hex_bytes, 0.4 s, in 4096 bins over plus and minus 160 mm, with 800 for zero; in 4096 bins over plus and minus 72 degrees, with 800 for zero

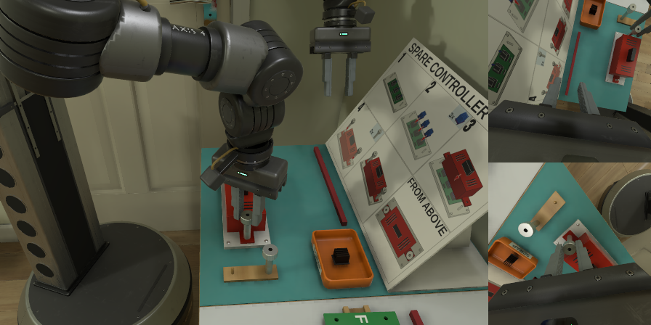R 14 485 499, 0 100 1, -90 0 43, 24. L 197 371 743, 3 90 -44, -100 0 -8, 33. Base. Camera 1354, 1 60 80, 100 -2 0

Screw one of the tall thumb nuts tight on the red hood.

8048048027FE809D57FEF800800800800800800B2D800800800
